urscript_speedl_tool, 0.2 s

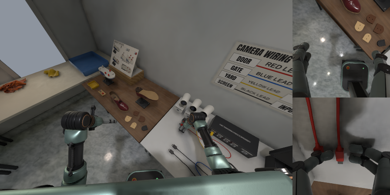R 308 781 357, -7 98 21, -60 13 -79, 27, tips 0 -23 129, 12 21 131, -12 22 130. L -270 551 276, -2 91 42, 100 0 6, 126, tips 0 75 145, 12 -74 147, -12 -74 147. Base. Camera 786, 0 76 65, 100 0 0

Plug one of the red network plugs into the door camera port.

speedl(in_tool([0.000, 0.002, 0.003, 0.00, 0.00, 0.00]), a=5) # right
rq_move(199) # right
set_thumb([0.000, 0.000, 0.000]) # right
set_index([0.000, 0.000, 0.000]) # right
set_middle([0.000, 0.000, 0.000]) # right
speedl(in_tool([0.000, 0.000, 0.000, 0.00, 0.00, 0.00]), a=5) # left
rq_move(0) # left
set_thumb([0.000, 0.000, 0.000]) # left
set_index([0.000, 0.000, 0.000]) # left
set_middle([0.000, 0.000, 0.000]) # left
set_base([0.000, 0.000, 0.00])
